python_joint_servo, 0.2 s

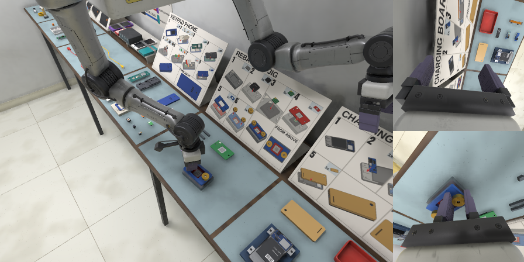R joints -14 -6 -22 95 -10 -83 137, 275 -61 47, 1 1 -100, -90 44 -1, 24. L joints 31 6 -1 90 6 -99 0, 617 274 329, 38 0 -93, 0 -100 0, 94. Torso joints 597. Base. Camera 683 -358 747, -54 43 -73, 62 79 0
right.servo_j([-0.247, -0.101, -0.384, 1.654, -0.183, -1.451, 2.398])
right.gripper.move(0.024)
left.servo_j([0.533, 0.104, -0.009, 1.577, 0.104, -1.724, 0.007])
left.gripper.move(0.094)
torso.move(0.597)
base.move(0.000, 0.000, 0.000)

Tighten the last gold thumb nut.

right.gripper.move(0.038)
